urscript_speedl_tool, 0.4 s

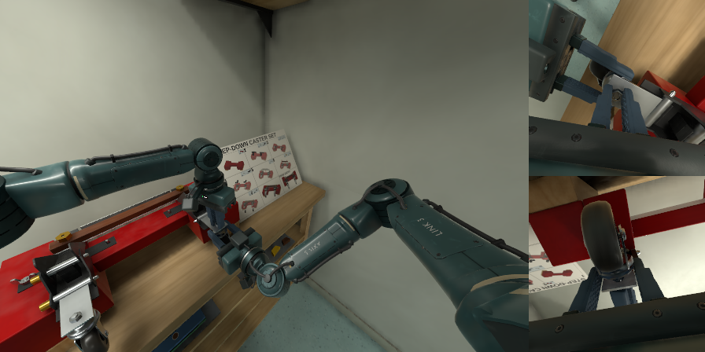R -129 395 356, -72 1 69, -69 0 -72, 43. L -132 367 358, 0 100 0, -89 0 45, 14. Base. Head -15 31. Camera 522, 0 52 86, 100 0 0

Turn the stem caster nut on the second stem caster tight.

speedl(in_tool([0.000, 0.000, 0.000, 0.01, 0.00, 0.00]), a=5) # right
rq_move(121) # right
speedl(in_tool([0.000, 0.001, 0.000, 0.00, 0.00, 0.01]), a=5) # left
rq_move(255) # left
set_base([0.000, 0.000, 0.000])
set_head([0.00, 0.00])
